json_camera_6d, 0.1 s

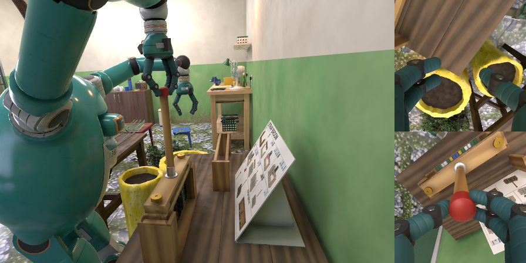R -98 -115 646, 7 96 28, 64 -26 73, 19, tips 0 -18 143, 12 18 145, -12 18 145. L -55 -99 1153, 6 96 27, -93 15 -34, 45, tips 0 32 145, 12 -31 147, -12 -31 147. Base. Camera 504, -6 -96 -28
{"right": {"position": [-0.098, -0.115, 0.646], "rotation": [-0.767, -0.131, 0.628, 0.638, -0.256, 0.726], "gripper": 0.019, "thumb": [0.000, -0.018, 0.143], "index": [0.012, 0.018, 0.145], "middle": [-0.012, 0.018, 0.145]}, "left": {"position": [-0.055, -0.099, 1.153], "rotation": [0.369, 0.231, -0.900, -0.927, 0.154, -0.341], "gripper": 0.045, "thumb": [0.000, 0.032, 0.145], "index": [0.012, -0.031, 0.147], "middle": [-0.012, -0.031, 0.147]}, "base": [0.000, 0.000, 0.000]}

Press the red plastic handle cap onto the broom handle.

{"right": {"position": [-0.098, -0.115, 0.646], "rotation": [-0.767, -0.132, 0.628, 0.639, -0.248, 0.728], "gripper": 0.004, "thumb": [0.000, 0.014, 0.126], "index": [0.012, -0.007, 0.134], "middle": [-0.012, -0.007, 0.134]}, "left": {"position": [-0.055, -0.099, 1.153], "rotation": [0.369, 0.231, -0.900, -0.927, 0.155, -0.341], "gripper": 0.045, "thumb": [0.000, 0.032, 0.145], "index": [0.012, -0.031, 0.147], "middle": [-0.012, -0.031, 0.147]}, "base": [0.000, 0.000, 0.000]}
